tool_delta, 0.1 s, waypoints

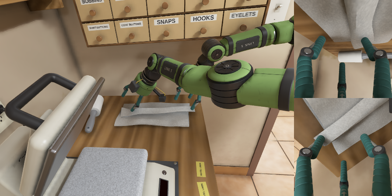R 117 442 600, -37 93 5, -93 -37 4, 76. L -113 435 623, -55 80 23, 8 32 -94, 76. Camera 1363, -6 56 82, 99 11 0

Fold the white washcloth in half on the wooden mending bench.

R489502500500495499500 L503490502504501500500
